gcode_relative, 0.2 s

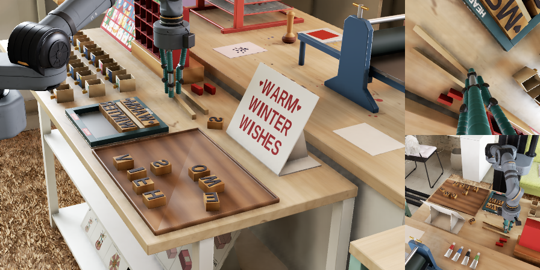R 622 181 24, 0 0 -100, -100 8 0, 21. Base. Camera -115 -1456 766, 41 80 -44, 89 -45 1

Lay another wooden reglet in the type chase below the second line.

G91 G1 X-0.2 Y-0.4 Z2.3 A0.0 B0.0 C0.0 S11.0
